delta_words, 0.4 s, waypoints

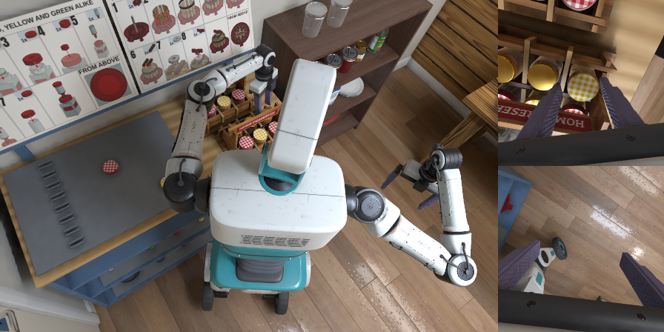R 620 1047 476, 0 100 0, 84 0 -54, 128. L 142 1098 875, 10 99 -8, 57 1 82, 61. Base. Camera 2054, 7 88 48, 100 -8 0

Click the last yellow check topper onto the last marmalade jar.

L left 131 up 11 near 55 cw 4 B500500500
